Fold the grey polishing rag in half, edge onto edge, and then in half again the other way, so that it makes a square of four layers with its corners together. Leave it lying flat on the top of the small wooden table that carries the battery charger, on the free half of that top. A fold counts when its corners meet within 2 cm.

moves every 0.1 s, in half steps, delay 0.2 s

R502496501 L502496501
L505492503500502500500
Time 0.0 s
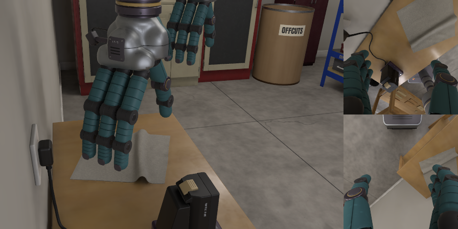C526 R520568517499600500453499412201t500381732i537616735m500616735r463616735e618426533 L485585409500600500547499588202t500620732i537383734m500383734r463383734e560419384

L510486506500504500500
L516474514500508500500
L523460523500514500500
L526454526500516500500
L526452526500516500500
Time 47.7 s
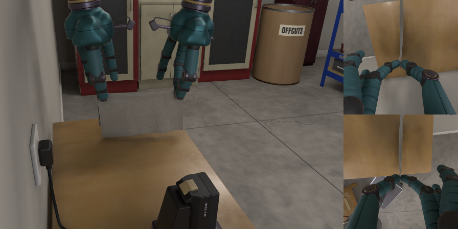C526 R508594491486599495479502598000t500482733i537629730m500510735r463629731e599427494 L452593481515599500517498401000t500515732i537372730m500487736r463372731e529478419

R507514479 L507512479m500512495
R506514486 L508512485m500511496
R507514494 L506512492i500501501
R505514496500500500500 L505514495
R505516488502500501500 L505514488502500499500
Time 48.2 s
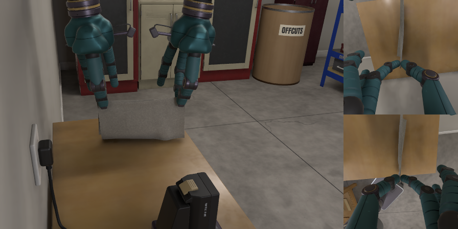C526 R509598486486599495479502598000t500482733i537629730m500510735r463629731e598429490 L453597476514599501517498401000t500515732i537372730m500487736r463372731e528477415

R506516478504500501500 L508514477i500500499
R511518464507500502500t500509497i500499500m500489496r500499500 L509516464507500502500m500512495
R511520457507500502500t500510496i500498501m500487495r500498501 L511520457509500502500t500492497i500501500m500514494r500502500
R512526453509500502500t500509497i500498501m500489496r500498501 L511526451511500501500t500491496i500502501m500515493r500502501
R512532455511500501500t500510496i500498501m500487495r500498501 L512530453511500501500t500490496m500517493r500502501e491510438
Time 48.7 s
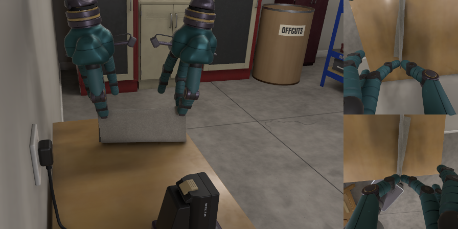C526 R510604480485599498480499598000t500482733i537628731m500510735r463628731e595431484 L454603470514599503517501401000t500515732i537373730m500487736r463372731e527476409

R510536456513500503500t500511496i500498501m500486494 L510534454511500503500t500489495i500502501m500518492r500502501
R510536456514500504500t500512495m500484493r500498500 L510534456513498503500t500488495m500520491
R511534457514500504500t500513495m500482492 L511534457513498501500i500501501
R512532459511500503500t500514494i500499500m500481491r500499500 L510530460511500501500
R509528466507498502500 L509528466
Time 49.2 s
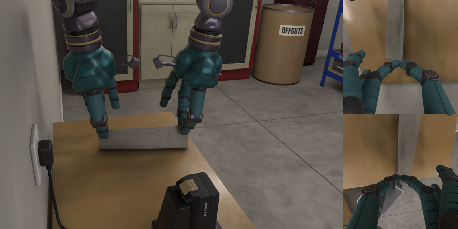C526 R512613469484598508480489597000t500483733i537625732m500510735r463625732e592436463 L456613458512598513517511402000t500515732i537375731m500487736r463375732e526474392

R509526473 L508524471504500501500
R508522475502500501500 L508522475t500489496i500501500m500518493
R508520475t500510496i500499501m500486494 L506518476t500491496m500516493r500501500
R507514479t500509496m500487495r500499501 L507514479t500494498m500511496
R505508488t500511496m500486494 L506508486i500498499r500499499
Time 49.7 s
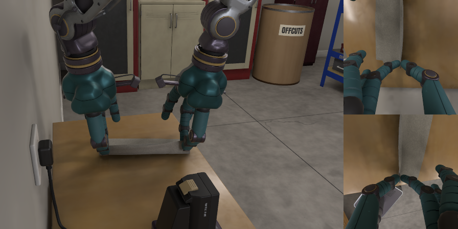C526 R514622460483598512480484597000t500483733i537624732m500510735r463624732e591443448 L457620450512598518517516403000t500515732i537376732m500487736r463376732e526476382

R505502495t500510496m500487495 Li500497499r500497499
Rt500508497i500501499m500490496r500501500 Li500497499r500496499
Ri500503498r500503499 L502496501i500497499r500497499
Rr500503498
Ri500503499r500503498
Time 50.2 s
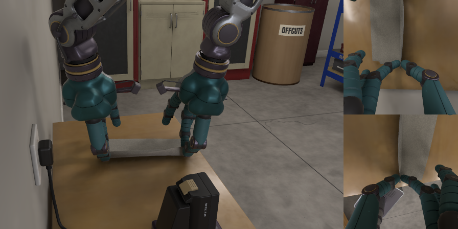C526 R514624458483598513480484597000t500483733i537624732m500511735r463624732e591445444 L458622447512598518517516403000t500515732i537373731m500487736r463373731e526477380

Ri500502499
hold
hold
Ri500501500 Lr500499500
hold
hold
hold
hold
hold
hold
hold
hold
hold
hold
hold
hold
hold
hold
hold
hold
hold
hold
hold
hold
hold
hold
hold
hold
hold
hold
hold
hold
hold
hold
hold
hold
hold
hold
hold
hold
Lm500511495
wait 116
R501490504 L501488504
R501482510 L501480510
R500470516 L501468518t500493497m500512495r500501500
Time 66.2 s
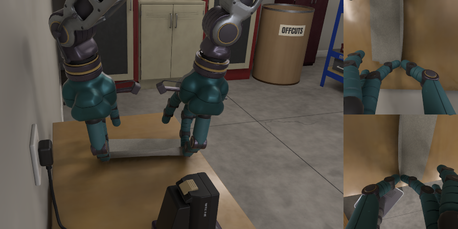C526 R514624458483598513480484597000t500483733i537629730m500511735r463628730e591444445 L458623447512598518517516403000t500515732i537372731m500487736r463371731e526477380

R500462523 L500462523m500511495
R497458528 L497456528
R498458532498500499500 L498458530t500494498
R498462536i500499500m500489496 L498460536498500499500
R496464538 L497462540498502499500t500493497m500512495
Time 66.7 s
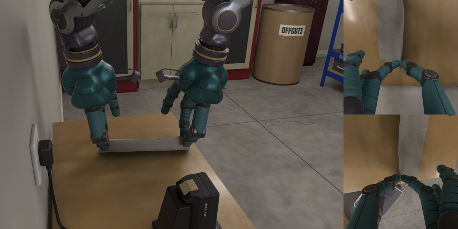C526 R513616462482598512480484597000t500483733i537629730m500511735r463628730e593439448 L457615452512598518517516403000t500515732i537372731m500487736r463373731e527474382

R496466538498502499500r500499501 L495466543498502501500i500501500
R498468536498504499500i500499501 L497470540498502501500t500494498r500501500
R499474534 L499474540496504501500
R500482531498504501500i500501500r500501500 L499478540
R502484529498506501500e495500533 L501484539498504501500i500499500r500499500
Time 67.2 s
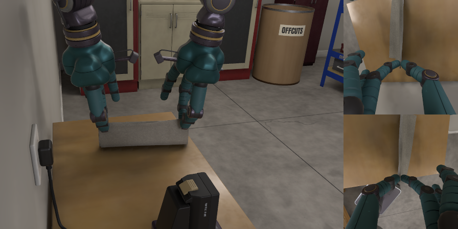C526 R512607472483598510481487597000t500483733i537627731m500511736r463627731e595433460 L455606463512598516515514402000t500515732i537373731m500487736r463373731e527472393

R501484527499506498500 L500486537498506501500
R504488522499506498500 L501488535498506501500r500499500
R505492517500506500500r500499500 L502490531500506500500
R506494513501508502500 L504496528500506500500t500493497
R505494511500508500500i500499500 L505496526501506502500i500501500r500501500
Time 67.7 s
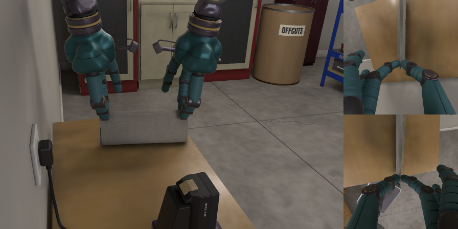C526 R512604479484598510485488598000t500483733i537628731m500511736r463629731e595431466 L455603472513598513511512401000t500515732i537372731m500487736r463372731e527474400

R505496509 L504494522501506502500t500494498
R504496507500502500500t500510496i500498500m500487494r500499500 L504494513
Rt500508497i500498501m500489496r500497501 Lt500493497
Ri500500501m500490496r500499500 Lt500494498
Ri500501500r500501500 L504496499
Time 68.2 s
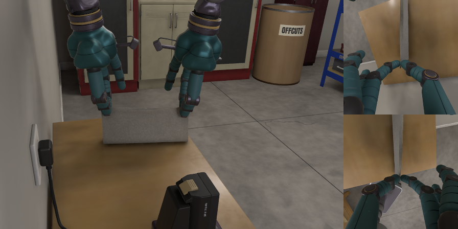C526 R512604481485598510490488599000t500483733i537626731m500511735r463627731e596431466 L455603478514598513506512401000t500515732i537373731m500487736r463373731e526477405

Ri500502499r500502499 Li500499500r500499500
Rr500502499
L502496501
hold
hold
hold
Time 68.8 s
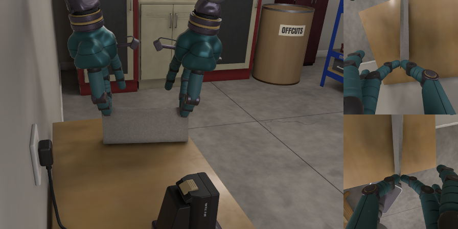C526 R512604482485598510491488599000t500483733i537628731m500511736r463628730e596431466 L455603478514598513506512401000t500515732i537372731m500487736r463372731e526476405

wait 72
R503494503496502501500 L502492501494502500500
R504490505490502501500 L503488503489502499500
R505484509481500499500m500489496 L505482509481500499500t500493497
R505480509475498499500i500499500 L503478512475500501500t500492497i500502501m500514495r500502500
R503480510477500498500t500510496i500498501m500487495r500498501 L503480512477500500500t500491496m500515493r500502501
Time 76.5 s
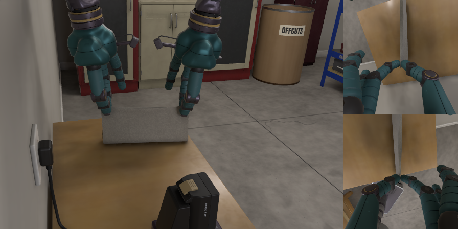C526 R512603482485599506491492599000t500483733i537628731m500511736r463628730e596430470 L455602478515599508505507400000t500515732i537372731m500487736r463372731e527477408

R504484505481500499500t500511496i500498501m500486494 L504484507484500500500t500490496i500503501m500517493r500502501
R502490499489500499500t500512495i500498501m500484493r500497501 L504490499490500501500t500489495m500519492
Rt500513495m500482492r500498501 L503494497t500490496m500517493r500502501
Rt500512495i500498501m500484493r500498501 Lt500493497i500501501m500512495r500502501
R504498501498500501500t500509497i500498501m500489496r500498501 Lt500494498i500499500m500511496r500500499
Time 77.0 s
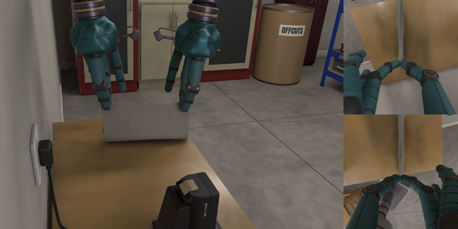C526 R512600483485599492491506599000t500483733i537626732m500510735r463625731e598428489 L455599479515599494506493400000t500515732i537375732m500487736r463374732e529480421

Rt500508497i500500499m500490496r500501500 L505496503i500498499r500498499
Ri500502499m500489496
Rm500490496r500502499 Li500498499r500497499
Ri500503499r500502499 Li500498499
hold
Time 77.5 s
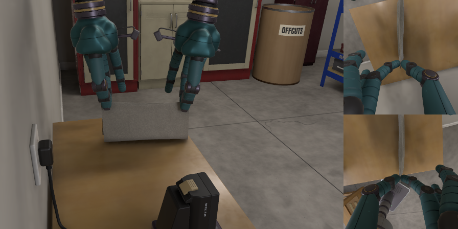C526 R512600483485599492491507599000t500482733i537626731m500511736r463626732e598429491 L455599479515599494506493400000t500515733i537374731m500487736r463373731e529480421

R502496501r500502499
hold
hold
R504496501
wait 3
Ri500501499
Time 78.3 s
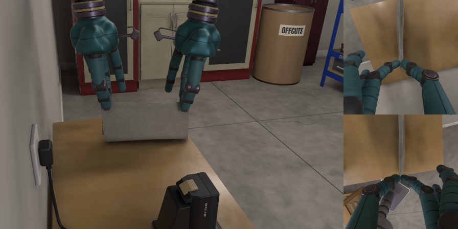C526 R512600483485599492491507599000t500482733i537628730m500511736r463628730e598429491 L455599479515599494506493400000t500515733i537372731m500487736r463373731e529480421

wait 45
R504500499502500499500 L504498501502500499500
R504504499504500501500 L504502499504500501500
R503508495506500500500i500500501m500489496 L503508495506500500500
R503510495506500500500i500499501r500499500 L502512493506500500500t500493497m500512495
R502514493506500500500 L504514493506500500500t500494497i500501500m500511495r500501500
R504516493504500501500m500490496 L504514493r500501500
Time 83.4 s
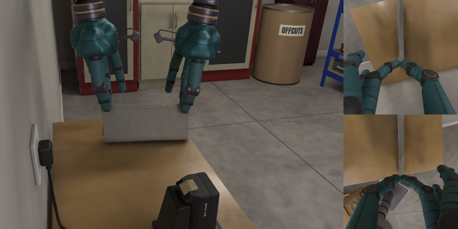C526 R512602482486599494491504599000t500482733i537629730m500511736r463628730e596429486 L455601479515599496506496400000t500515733i537372731m500487736r463372731e528480418

R504512486504500501500m500489495 L505510488504500501500t500493497m500512495
R504510486t500510496i500499501m500487495r500499501 L506510484m500511496e492516479
R505508488502500501500t500509497i500498501m500489496 L504508484502500501500m500512495
R504504493502500501500t500508497i500499500m500490496r500500501 L504504491t500494498i500501501m500511496
R503500497i500501499r500501500 Li500499500r500499500
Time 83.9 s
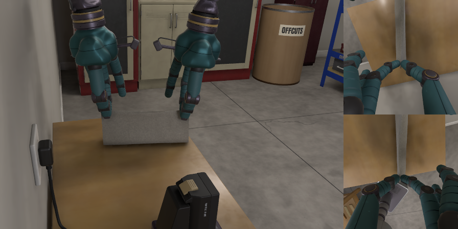C526 R512606479486599498491501600000t500482733i537627731m500510735r463627731e594431481 L455605476515599500506499400000t500515732i537373731m500487736r463374731e527480414

hold
Rr500501499 Lr500499500
hold
Ri500501500
Li500499500
hold
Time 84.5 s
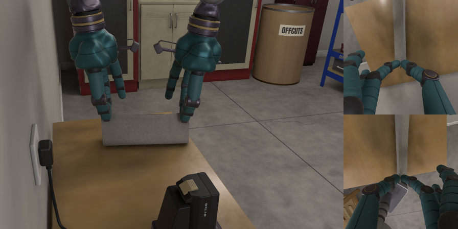C526 R512607478485599499491500600000t500483733i537628730m500511736r463628730e594432479 L455606475515599500506499400000t500515732i537372731m500487736r463372731e527480412

L502496501
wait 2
R503494503 L503492503502500499500
R504490505 L504488505
R503484512502500501500 L505482509502500501500
R505478517504500501500 L506478515504500501500
R505476517506500500500 L504476515506500500500r500499500
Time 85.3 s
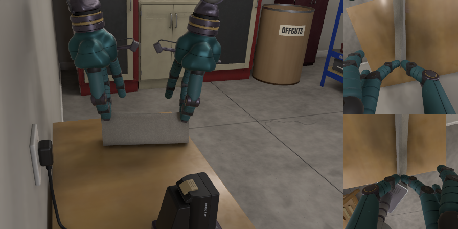C526 R512606479485599499491500600000t500483733i537628731m500511736r463628730e594431479 L455605475515599501506500400000t500515732i537371731m500487736r463372731e527480412

R505478517508500500500 L504478513506500500500
R504482513510500499500m500489495 L505482511509500502500
R505484511510500499500i500499500r500499500 L507484510511500501500
R505486509508500500500t500510496i500498501m500487495r500498501 L506486507508500500500t500493497i500501500m500512495r500501500
R504490507506500500500t500508497i500497501m500489496r500497501 L504488505506500500500t500492497i500502501m500513494r500502501
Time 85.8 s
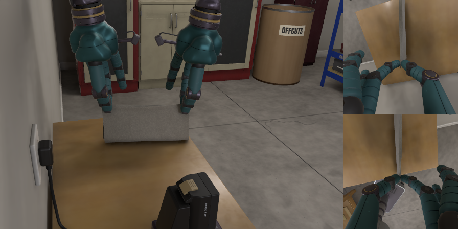C526 R513602483485599504491494599000t500483733i537628731m500511736r463628730e597428475 L455601479514599506506505400000t500515732i537371731m500487736r463371730e527476409

R504494505504500501500i500499500r500499501 L503494503t500493497i500503501m500512495r500503501
Ri500501500r500501500 Li500501500m500511496r500502500
Ri500502499 Lr500500499
Rr500501499 Li500498499r500498499
hold
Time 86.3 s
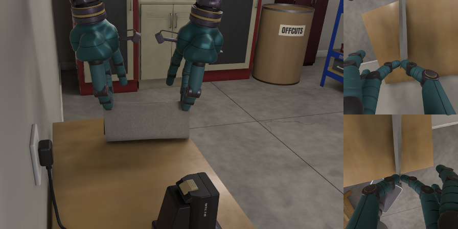C526 R513600485485598508491490599000t500483733i537626731m500511736r463627731e598428471 L456599480514598511506510401000t500515732i537374732m500487736r463374732e527475406

Ri500501500 Li500498499
Rr500501500
hold
Lr500499500
hold
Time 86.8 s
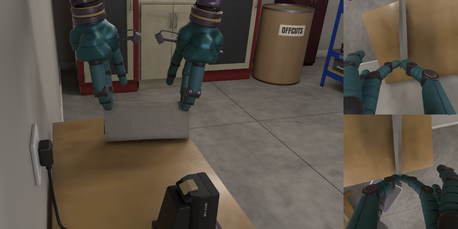C526 R513600485485598509491490599000t500483733i537628731m500511736r463628730e598428470 L456599480514598511506510401000t500515732i537372730m500487736r463372730e527475406

hold
hold
hold
hold
hold
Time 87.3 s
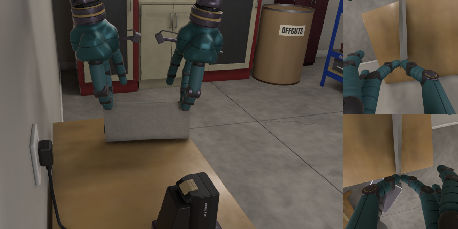C526 R513600485485598509491490599000t500483733i537628731m500511736r463628730e598428470 L456599480514598511506510401000t500515732i537372730m500487736r463371730e527475406

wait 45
R503498497 L503496495
R504498491 L504496491
R505498482498500501500 L505498482498500501500
R505500474 L506498476
R505502472498500501500 L504500470498500499500
R505504467 L503502468m500512495r500501500
R506508469 L505508467
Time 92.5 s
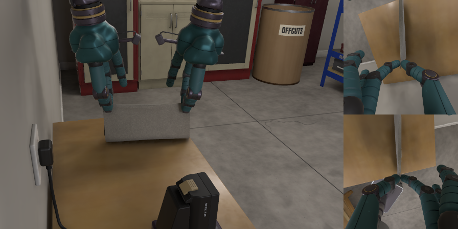C526 R513601480485598508491491599000t500483733i537628731m500511736r463628730e598428468 L456600476514599510506509401000t500515732i537372730m500487736r463371730e527473403

R506512469 L505512467i500501501r500501500
R505516472 L504516470
R503520474502500499500 L503518474502500501500
R503516482 L505516482i500500499m500511496r500499500
R504510486502500501500 L504508486m500512495
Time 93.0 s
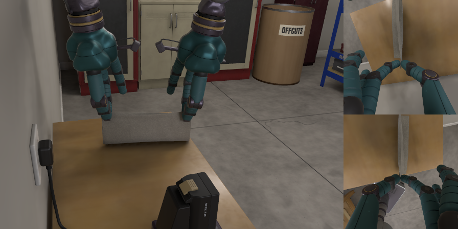C526 R514605472485599508491491599000t500483733i537628731m500511736r463628730e596431461 L456604467514599510506509401000t500515732i537372731m500487736r463373731e527473397

Rt500510496i500498500m500487494r500498501 L503500495500500500500t500492497i500501500m500514494r500501501
Rt500508497m500490496 Lt500494498m500511496r500502501
R503496503m500489495 Li500500501r500501500
Ri500501500m500490496r500500499 Li500499500m500511495
Ri500502500 Lr500499499
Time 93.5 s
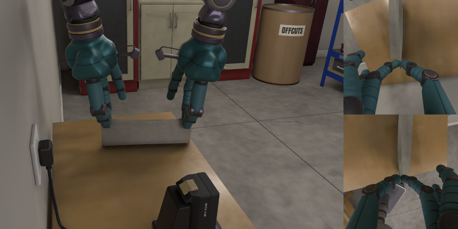C526 R514607469485598509491489599000t500483733i537626731m500511736r463627731e596432458 L457606465514598511506510401000t500515732i537373731m500487736r463373731e526473396

Rr500502499
hold
R502494508 L504492507i500499500r500499500
R502492516 L503490518
R503490526 L502486531
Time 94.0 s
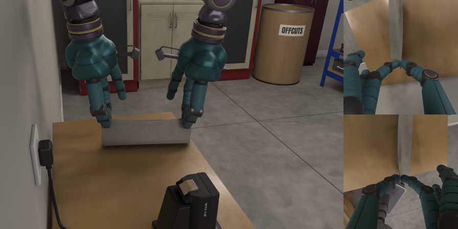C526 R514607470485598509491489599000t500483733i537628731m500511736r463628730e596432458 L457606465514598511506510401000t500515732i537372731m500487736r463372730e526473396

R501488533 L500486537
R501488535 L501486539
R502490531 L502488537
R503492526m500489495 L501490535
R502492520m500490496 L501490533
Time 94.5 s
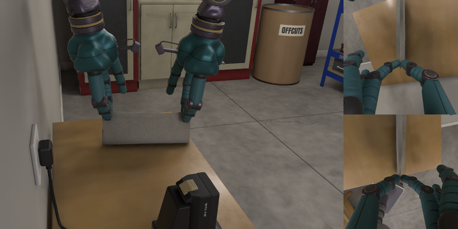C526 R513605477484598509491489599000t500483733i537628731m500511736r463628730e596431463 L456604473514598510506510401000t500515732i537371731m500487736r463371730e526475401

R500494516 L501494527
R502494514 L502496522
R503496510 L503498512
R503498503 L502500501
R503500497 L504506493
